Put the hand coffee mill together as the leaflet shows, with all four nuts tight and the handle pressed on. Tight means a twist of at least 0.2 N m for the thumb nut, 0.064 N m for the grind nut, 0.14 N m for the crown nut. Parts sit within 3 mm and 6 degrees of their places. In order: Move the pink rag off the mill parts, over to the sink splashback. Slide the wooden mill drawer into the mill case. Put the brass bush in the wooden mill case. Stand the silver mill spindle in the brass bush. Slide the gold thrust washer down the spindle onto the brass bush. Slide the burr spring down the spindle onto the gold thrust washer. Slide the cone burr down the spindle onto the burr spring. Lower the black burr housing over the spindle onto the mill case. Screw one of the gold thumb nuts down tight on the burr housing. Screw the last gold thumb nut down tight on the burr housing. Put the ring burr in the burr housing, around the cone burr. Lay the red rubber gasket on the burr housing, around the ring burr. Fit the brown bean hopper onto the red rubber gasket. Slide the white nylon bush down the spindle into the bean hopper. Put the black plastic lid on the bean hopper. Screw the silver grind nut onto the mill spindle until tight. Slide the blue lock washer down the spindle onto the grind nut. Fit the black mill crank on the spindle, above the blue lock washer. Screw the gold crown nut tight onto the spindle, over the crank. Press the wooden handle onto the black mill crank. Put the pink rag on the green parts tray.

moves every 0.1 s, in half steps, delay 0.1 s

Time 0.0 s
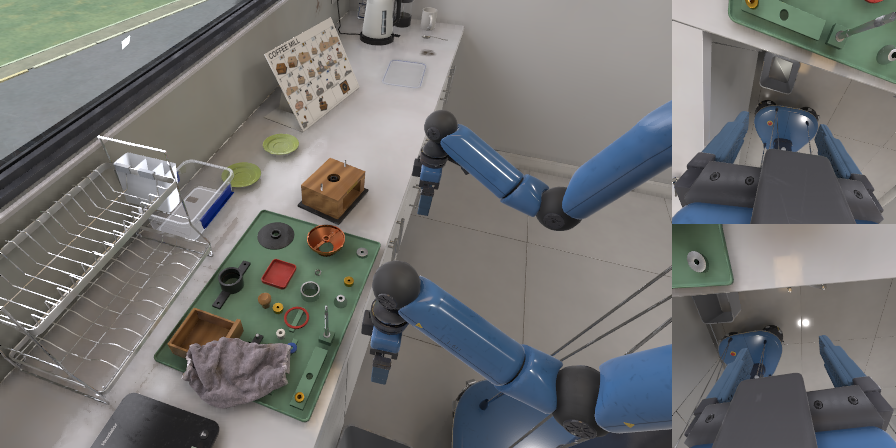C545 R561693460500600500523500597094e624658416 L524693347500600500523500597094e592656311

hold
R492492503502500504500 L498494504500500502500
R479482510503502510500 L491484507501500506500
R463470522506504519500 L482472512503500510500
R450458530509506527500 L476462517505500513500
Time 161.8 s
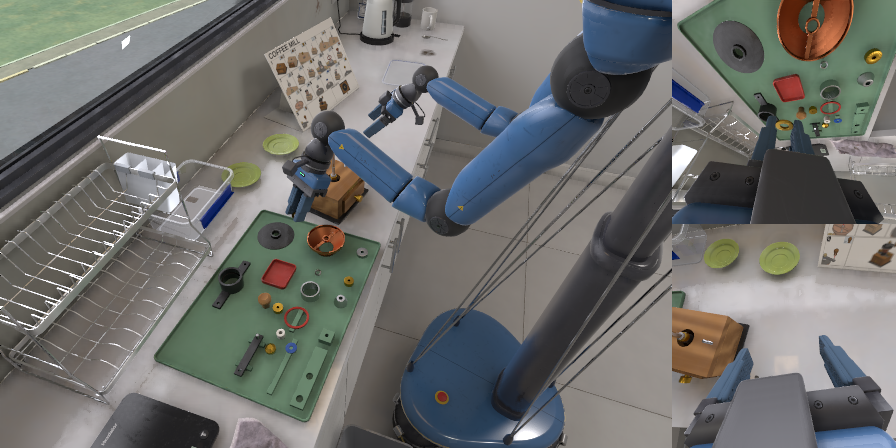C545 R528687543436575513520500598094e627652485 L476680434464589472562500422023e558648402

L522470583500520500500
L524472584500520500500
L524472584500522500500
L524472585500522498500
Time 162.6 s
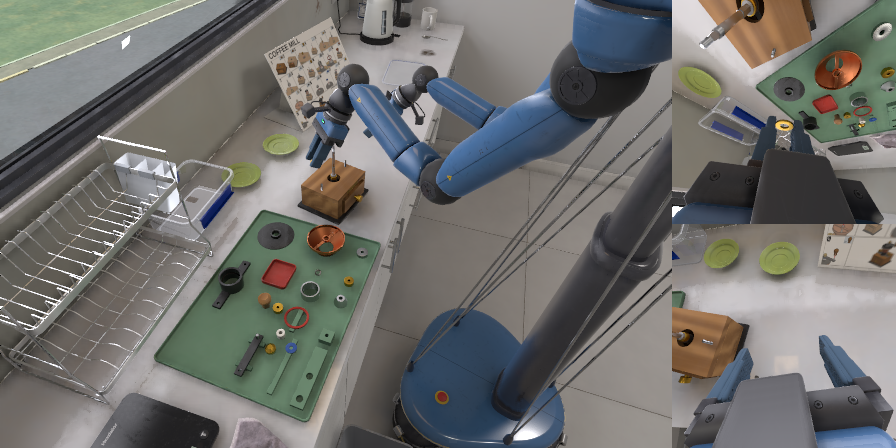C545 R528687543436575513520500598094e627652485 L486668471457589484534500406023e557641418

L532482572500518500500
L534490565502516500500
L537496559502514500500
L536500553500512500500
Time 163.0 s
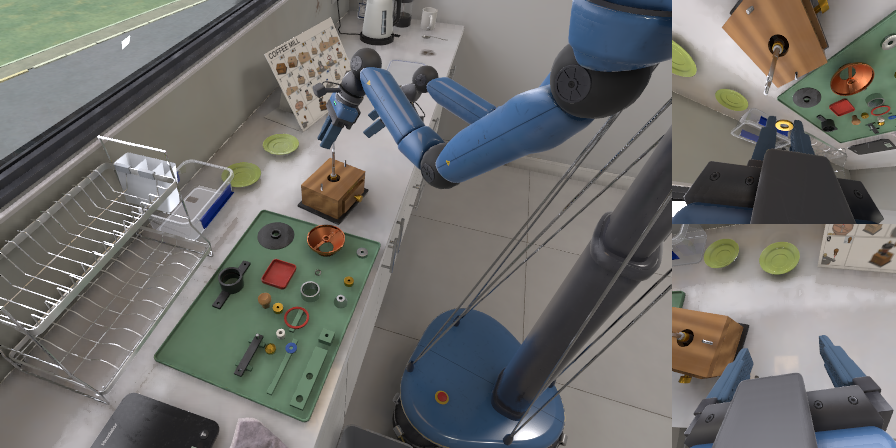C545 R528687543436575513520500598094e627652485 L494664488455589491520500402023e559637428

L524506537500508500500
L512512520
L503512506
L500508500500502500500
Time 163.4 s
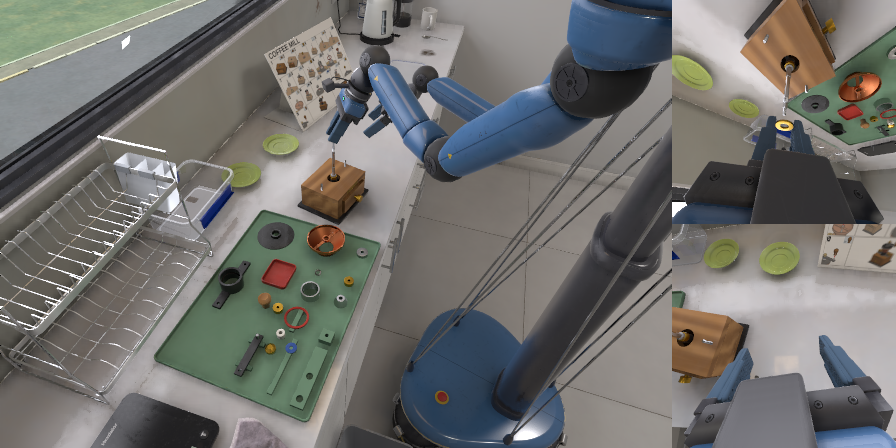C545 R528687543436575513520500598094e627652485 L498666494455589492516500401023e560636430

L500504498
hold
hold
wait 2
L500502500
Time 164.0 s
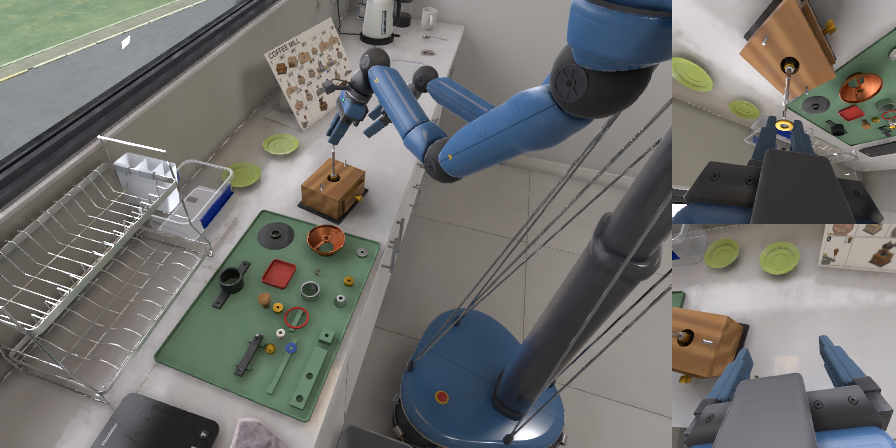C545 R528687543436575513520500598094e627652485 L498667494455589493515500401023e560636430

L498502502
L498504502
L500508502
L500514502
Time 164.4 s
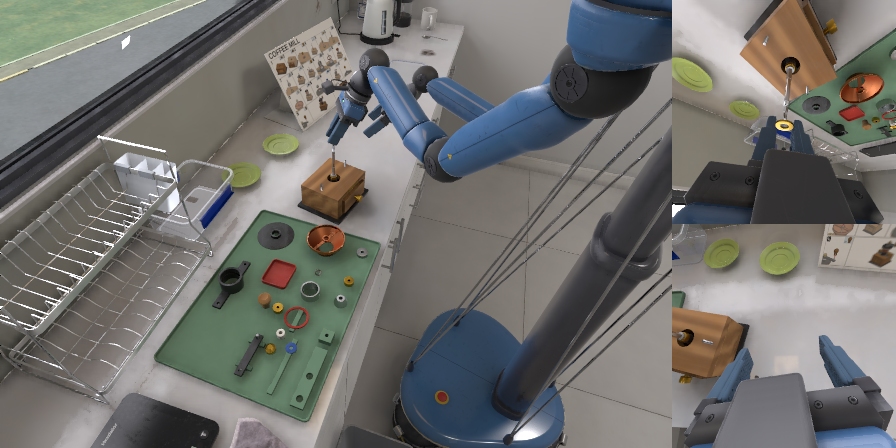C545 R528687543436575513520500598094e627652485 L497668494455589493515500401023e560636430

L500516500
L500518500
L500520500
L500520500
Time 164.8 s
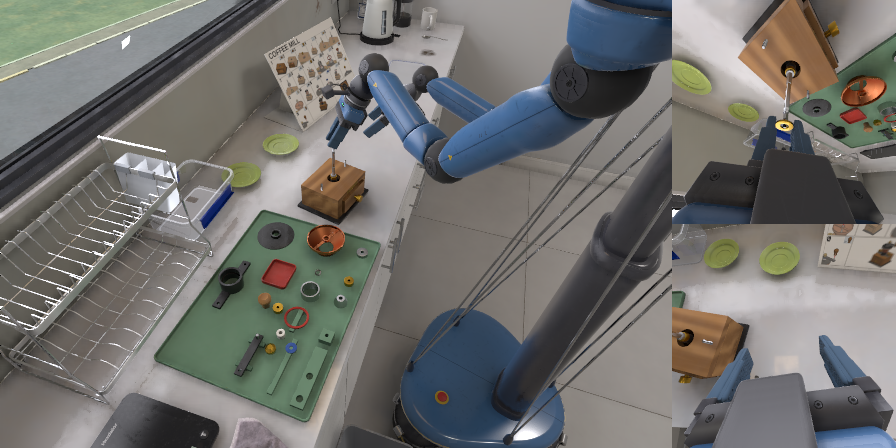C545 R528687543436575513520500598094e627652485 L497672494455589493515500401023e560637429

L500518500
L500518500
L500520500
L500526500
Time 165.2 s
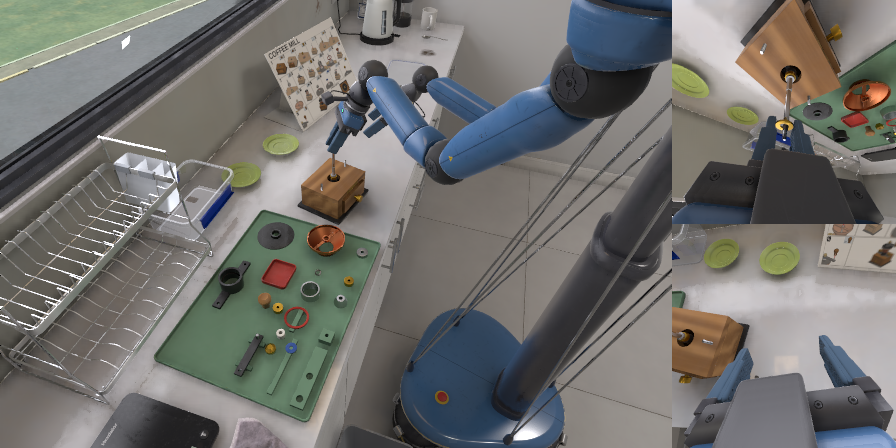C545 R528687543436575513520500598094e627652485 L497676494455589493515500401023e561637429

L500530500
L500530500
L500530500
L500532500
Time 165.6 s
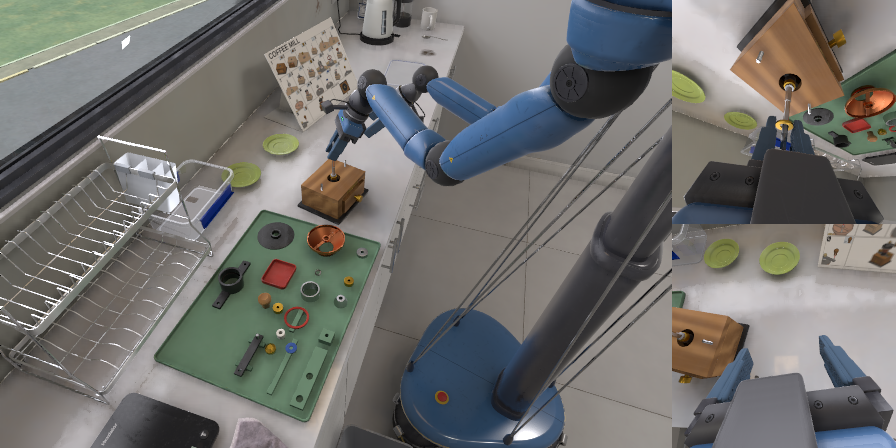C545 R528687543436575513520500598094e627652485 L497682495455589493516500401023e561637428

L500530498
L500524498
L500516498
L500508500
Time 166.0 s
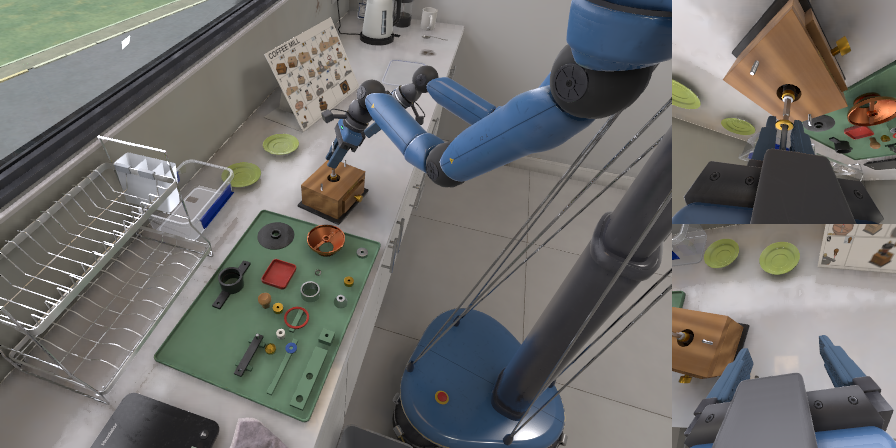C545 R528687543436575513520500598094e627652485 L497688494455589493515500401023e561638428

hold
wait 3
L502500500
hold
L504502498
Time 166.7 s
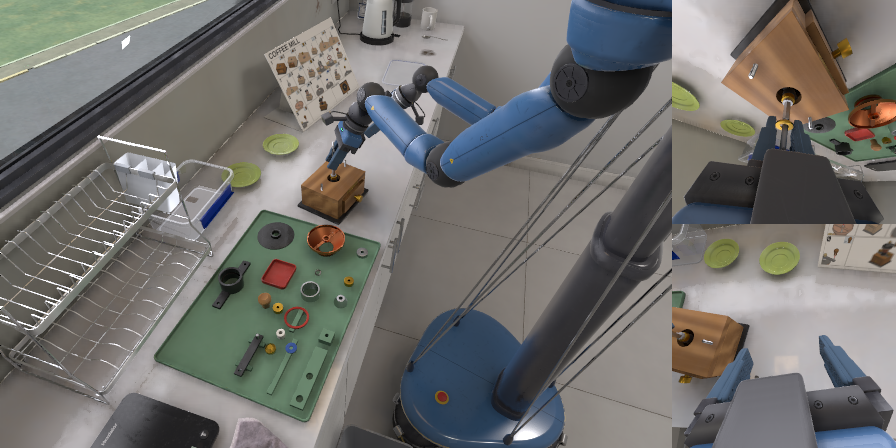C545 R528687543436575513520500598094e627652485 L497690494455589493515500401023e561638428

L504504498
L502504498
L502506498
L502508498
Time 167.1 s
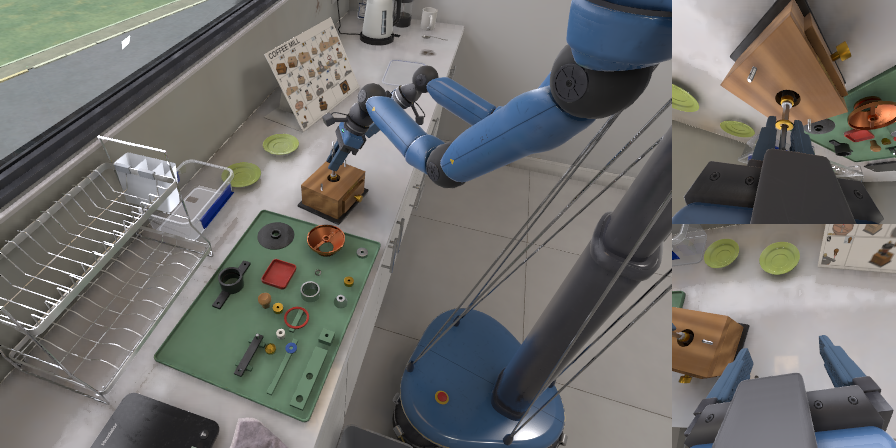C545 R528687543436575513520500598094e627652485 L498690494455589493515500401023e561638428

L500508500
L500508500
L500510500
L500512500
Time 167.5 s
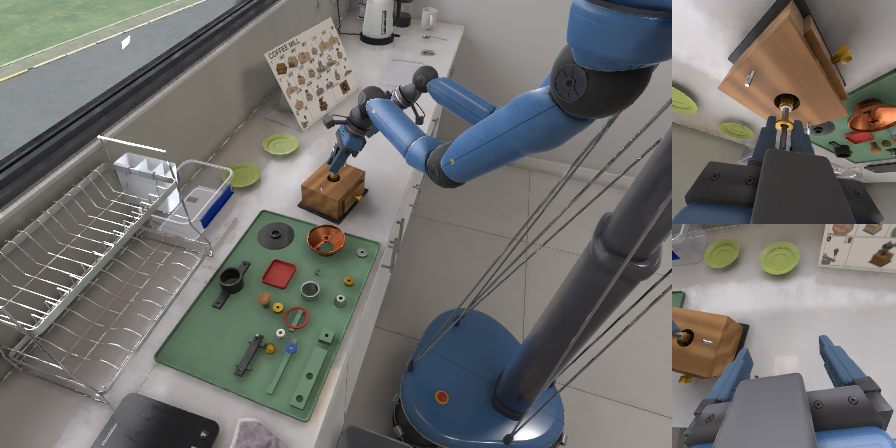C545 R528687543436575513520500598094e627652485 L498692494455589493516500401023e562638428

L502512500
L502512500
L502514500
L500514502
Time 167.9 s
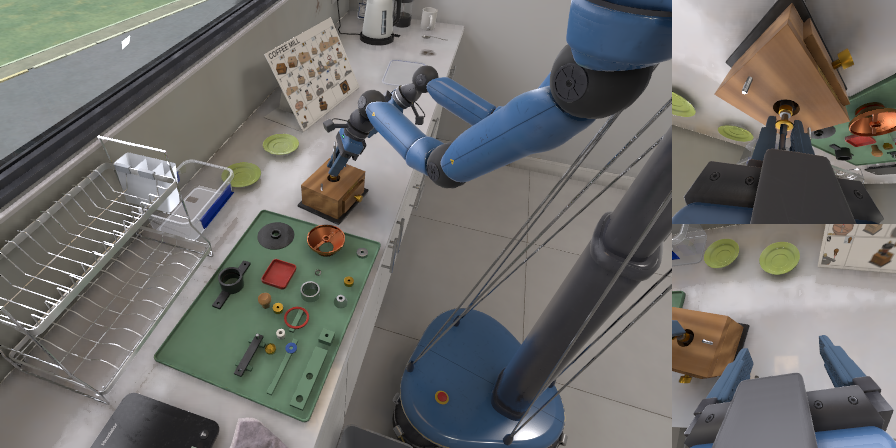C545 R528687543436575513520500598094e627652485 L498696494455589493515500401023e562638428

L500514500
L500510500
L500508500
hold
